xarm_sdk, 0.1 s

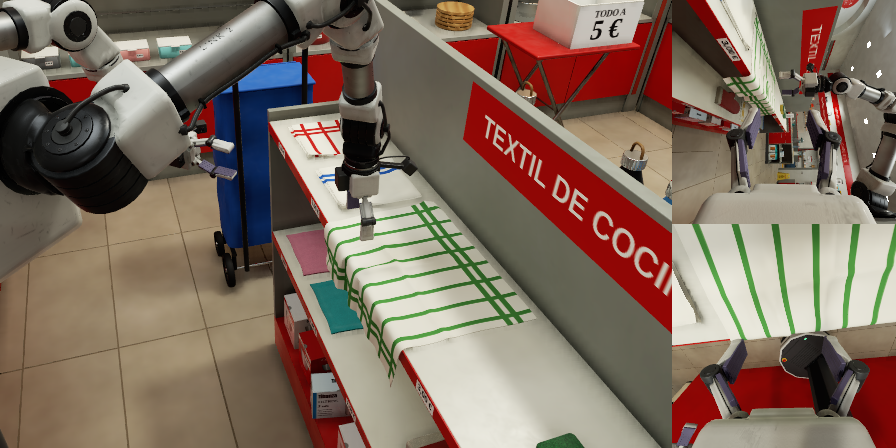R 554 -396 976, 5 -1 -100, -78 -63 -3, 93. L 584 -74 1010, 9 -99 -5, -13 -6 99, 60. Camera -372 -755 1686, 74 33 -59, 43 -90 3
right.set_servo_cartesian([554.2, -395.5, 975.7, -178.2, -2.1, -51.3])
right.set_gripper_position(823)
left.set_servo_cartesian([584.1, -74.3, 1009.7, 93.0, -7.8, 4.6])
left.set_gripper_position(531)

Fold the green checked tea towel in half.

right.set_servo_cartesian([542.7, -397.7, 982.1, -177.3, 0.9, -60.7])
right.set_gripper_position(796)
left.set_servo_cartesian([584.0, -74.7, 1009.9, 93.0, -7.8, 4.6])
